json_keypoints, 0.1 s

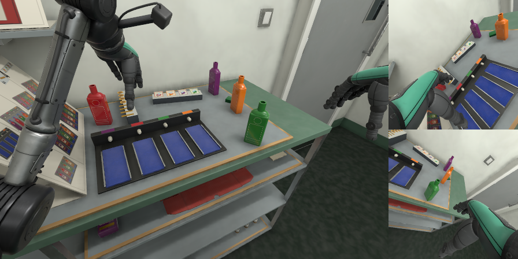R 454 -384 211, 1 -1 -100, 100 1 1, 96, tips 15 -12 123, 21 105 124, 4 106 125, -13 106 122, -28 104 102. L 577 93 227, 0 0 -100, -100 0 0, 96, tips 15 12 123, 21 -106 124, 4 -106 125, -13 -107 122, -28 -104 102. Base. Head -6 29. Camera 153 -9 425, 80 -9 -60, -10 -99 1
{"right": {"points": [453.3, -382.6, 331.2, 396.4, -384.7, 210.7, 512.4, -383.3, 211.8], "thumb": [14.9, -11.6, 123.2], "index": [21.1, 105.2, 124.4], "middle": [3.9, 105.9, 125.3], "ring": [-12.6, 106.2, 121.7], "little": [-28.1, 104.1, 102.4]}, "left": {"points": [577.2, 93.2, 346.9, 519.1, 93.2, 227.0, 635.1, 93.2, 226.9], "thumb": [15.0, 12.0, 123.1], "index": [21.1, -105.7, 124.2], "middle": [4.0, -106.2, 125.3], "ring": [-12.5, -106.9, 121.5], "little": [-28.1, -104.4, 102.2]}, "base": [0.0, 0.0, 0.000], "head": [-0.101, 0.501]}

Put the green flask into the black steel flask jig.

{"right": {"points": [452.7, -362.3, 326.5, 400.7, -374.6, 204.9, 514.3, -368.1, 208.9], "thumb": [14.9, -7.9, 124.1], "index": [21.1, 100.6, 125.2], "middle": [3.9, 101.2, 125.3], "ring": [-12.6, 101.7, 121.6], "little": [-28.2, 101.3, 104.2]}, "left": {"points": [577.3, 93.3, 346.6, 519.2, 93.3, 226.6, 635.2, 93.3, 226.6]}}
